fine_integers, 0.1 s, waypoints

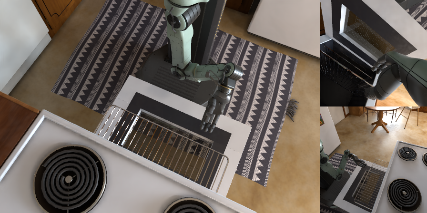R 378 267 619, 99 0 10, 10 0 -99, 63, tips 19 15 149, 27 97 150, 5 97 150, -16 98 145. Camera 828 262 1755, -35 -17 -92, -43 90 0
37804,26689,61899,-11367,11301,-12552,6269,1929,1527,14863,2719,9695,15012,492,9717,14986,-1609,9756,14529

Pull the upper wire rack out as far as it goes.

37555,26968,61981,-11342,11367,-12566,9011,1921,31,14867,2723,11150,15018,489,11163,14989,-1612,11207,14535
